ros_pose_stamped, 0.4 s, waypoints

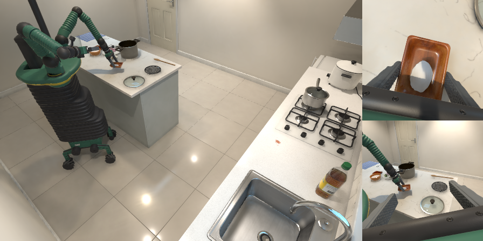R 393 -310 1417, 40 86 -32, 92 -35 19, 110. L 460 326 968, 36 -11 -93, -28 -96 0, 88. Base. Camera 744 -1849 2054, 14 72 -68, 98 -19 0
right_pose: {position: {x: 0.3927, y: -0.3096, z: 1.4165}, orientation: {x: -0.636, y: -0.503, z: -0.521, w: 0.265}}
right_gripper: {position: 0.1100}
left_pose: {position: {x: 0.4602, y: 0.3265, z: 0.9682}, orientation: {x: 0.971, y: -0.141, z: 0.190, w: 0.027}}
left_gripper: {position: 0.0879}
base: {forward: 0.0000, left: 0.0000, turn_left: 0.000}

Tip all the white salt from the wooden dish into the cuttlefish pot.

right_pose: {position: {x: 0.3926, y: -0.3089, z: 1.4167}, orientation: {x: -0.636, y: -0.503, z: -0.522, w: 0.265}}
left_pose: {position: {x: 0.4593, y: 0.3278, z: 0.9852}, orientation: {x: 0.971, y: -0.141, z: 0.192, w: 0.027}}
left_gripper: {position: 0.0750}
